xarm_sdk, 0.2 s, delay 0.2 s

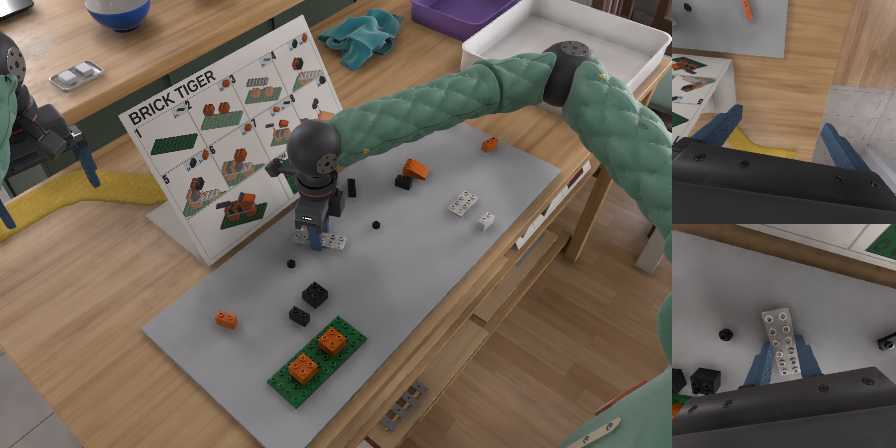R 695 5 21, 0 0 -100, 56 -83 0, 31. L 820 367 266, 0 0 -100, 0 100 0, 110. Camera 126 427 829, 52 -42 -74, -64 -76 -2
right.set_servo_cartesian([695.2, 4.9, 21.0, -179.9, 0.0, 34.0])
right.set_gripper_position(240)
left.set_servo_cartesian([820.4, 366.9, 265.8, -180.0, -0.1, -180.0])
left.set_gripper_position(850)

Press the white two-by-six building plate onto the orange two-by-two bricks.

right.set_servo_cartesian([694.3, 4.9, 32.4, -179.8, -0.1, 34.0])
right.set_gripper_position(142)
left.set_servo_cartesian([820.4, 367.2, 265.7, -180.0, -0.2, -180.0])
